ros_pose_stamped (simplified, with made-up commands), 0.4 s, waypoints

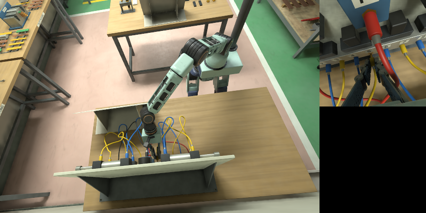R 589 -459 78, 52 1 -85, 0 -100 -1, 13. Base. Camera 739 -357 967, -46 -6 -89, 9 99 -11
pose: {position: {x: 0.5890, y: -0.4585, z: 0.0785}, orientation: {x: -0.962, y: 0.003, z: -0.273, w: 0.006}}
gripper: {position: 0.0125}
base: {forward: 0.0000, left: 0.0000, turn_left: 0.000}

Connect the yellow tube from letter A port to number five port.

pose: {position: {x: 0.6077, y: -0.4586, z: 0.0802}, orientation: {x: -0.962, y: 0.002, z: -0.273, w: 0.007}}
gripper: {position: 0.0000}
